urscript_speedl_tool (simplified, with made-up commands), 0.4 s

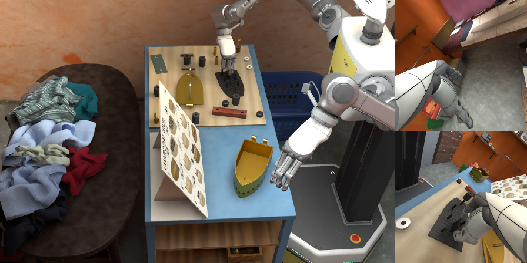R 181 1385 1770, 0 100 1, 19 1 -98, 21, tips 14 25 134, 16 76 135, 6 47 81, -11 44 72. L 271 979 854, 0 100 0, 72 0 70, 104, tips 9 10 133, 25 -112 135, 7 -113 135, -11 -113 131. Base. Camera 1446, 2 71 71, 100 -3 0

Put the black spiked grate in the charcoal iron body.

right: speedl(in_tool([-0.001, 0.000, 0.007, 0.00, 0.00, 0.00]), a=5)
right: rq_move(209)
right: set_thumb([0.001, 0.006, 0.000])
right: set_index([0.000, -0.005, 0.000])
right: set_middle([0.000, 0.000, 0.000])
right: set_ring([0.000, 0.000, 0.000])
left: speedl(in_tool([0.000, 0.000, 0.000, 0.00, 0.00, 0.00]), a=5)
left: rq_move(0)
left: set_thumb([0.000, 0.000, 0.000])
left: set_index([0.000, 0.000, 0.000])
left: set_middle([0.000, 0.000, 0.000])
left: set_ring([0.000, 0.000, 0.000])
set_base([0.000, 0.000, 0.000])
